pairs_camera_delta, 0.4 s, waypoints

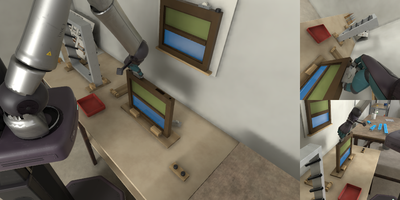R -64 -133 948, 31 48 82, -67 -50 55, 30, tips 15 14 124, 15 74 125, 6 45 63, -10 43 56, -22 41 51. Camera 845, 0 -73 -68

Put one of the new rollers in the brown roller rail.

position x=+0 y=+2 z=+2 rotation rx=+0.0 ry=-0.1 rz=+0.1 grip=-15 thumb thumb_x=+1 thumb_y=+17 thumb_z=-2 index index_x=+2 index_y=-17 index_z=-4 middle middle_x=+0 middle_y=+0 middle_z=+0 ring ring_x=+0 ring_y=-1 ring_z=+0 little little_x=+1 little_y=-1 little_z=+1
